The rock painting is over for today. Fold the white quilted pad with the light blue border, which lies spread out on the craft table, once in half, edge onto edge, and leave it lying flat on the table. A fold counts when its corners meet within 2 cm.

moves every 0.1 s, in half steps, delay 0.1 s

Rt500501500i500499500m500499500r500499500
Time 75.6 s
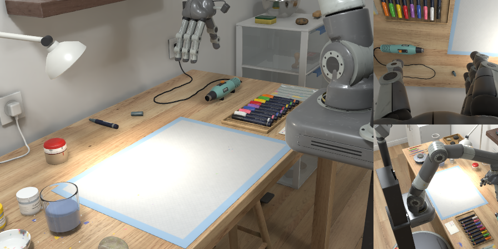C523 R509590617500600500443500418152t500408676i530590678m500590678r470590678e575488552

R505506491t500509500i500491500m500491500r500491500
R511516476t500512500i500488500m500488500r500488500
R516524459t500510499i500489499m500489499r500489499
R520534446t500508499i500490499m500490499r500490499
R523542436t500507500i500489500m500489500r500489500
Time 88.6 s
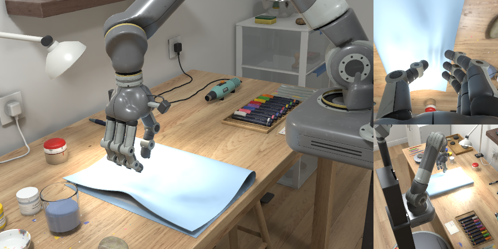C523 R467619487500600500443500418035t500470676i530529678m500528678r470529678e542497524

R498570499e463530506
R498566499
R501556498
R501546498
R501534498
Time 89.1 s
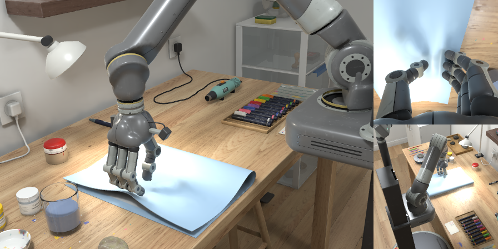C523 R467636486500600500443500418035t500470676i530529678m500528678r470529678e533504524

R500522500
hold
R501506502m500501500
R505486504
R513460506m500501500
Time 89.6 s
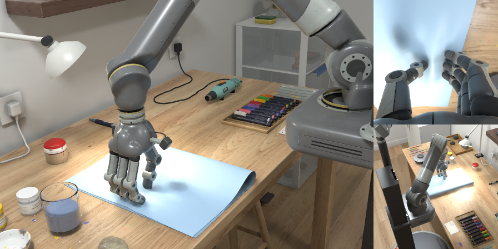C523 R467640486500600500443500418035t500469676i530528678m500528678r470528678e531506524

R533440514
R555436525
R575450535
R589464539
R596478541
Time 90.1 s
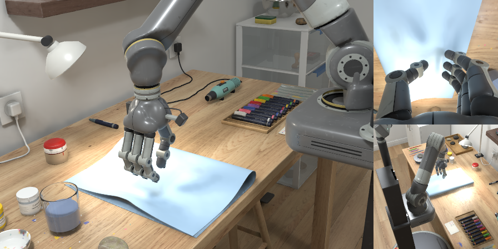C523 R478627491499600500443499418036t500469676i530529678m500529678r470528678e546494526

R596486543
R596492543
R598494544
R598496544
R596502543
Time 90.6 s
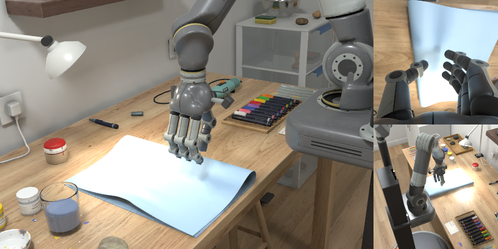C523 R504623503499600500443499418036t500469676i530529678m500529678r470528678e570483525

R585524538
R570546531
R538560520
R511546505
R500522500501500498500
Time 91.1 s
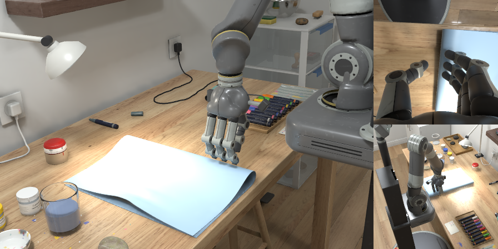C523 R524630512500600500443499418036t500469676i530529678m500529678r470528678e579480522

hold
hold
hold
R497508503
R494518505
